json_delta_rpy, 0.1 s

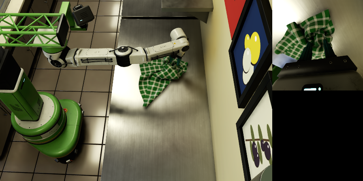R 996 127 990, 0 0 -100, 87 -49 0, 40. Camera 870 -967 2339, -7 54 -84, 100 6 -5

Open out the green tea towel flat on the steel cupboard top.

{"arm": {"position": {"x": 0.4, "y": 0.9, "z": -11.6}, "rotation": {"roll": 0.0, "pitch": 0.0, "yaw": 0.8}, "grip": 0.32}}
